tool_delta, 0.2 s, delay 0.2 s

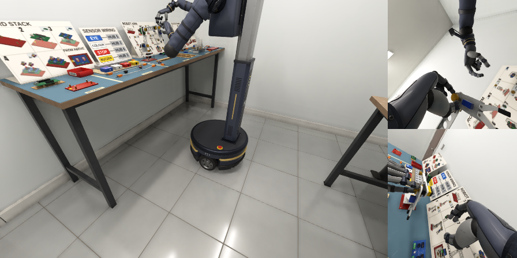R -289 25 1709, -23 97 -11, -87 -26 -43, 34, tips 15 23 124, 23 71 125, 6 71 125, -10 40 66, -21 39 60. L -274 46 1548, -88 1 48, -17 93 -32, 8, tips 15 -30 124, 16 -63 125, 6 -43 74, -10 -40 66, -21 -39 59. Base. Camera 1127, 1 55 83, 100 -2 0

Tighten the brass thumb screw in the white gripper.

R501500499t500500500i500499500r500500500l500500500 L500500501500500584492t503474490i504524490m500500495r500500495l501499495 B500500500
